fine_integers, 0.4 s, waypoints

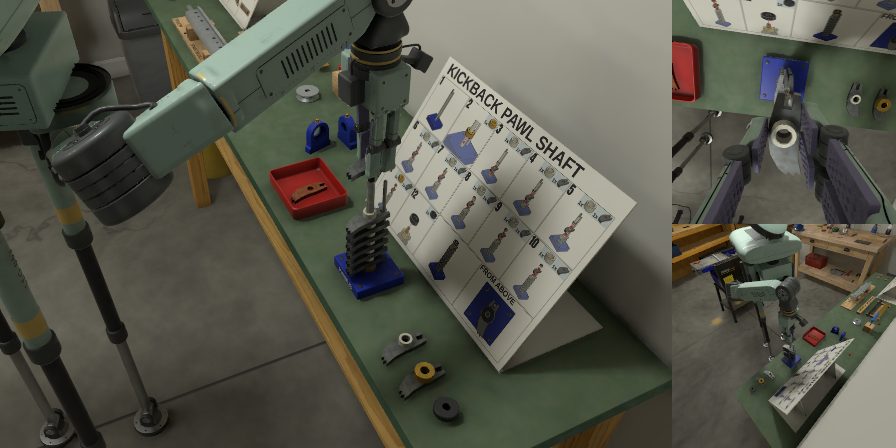R 660 -129 242, 1 0 -100, 45 -89 1, 27. Base. Camera 545 -843 761, 7 74 -67, 100 -9 0
65967,-12862,24217,30515,7310,104,2679,0,0,0

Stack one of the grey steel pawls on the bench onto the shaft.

65963,-12873,21063,30503,7538,33,2492,0,-20,0
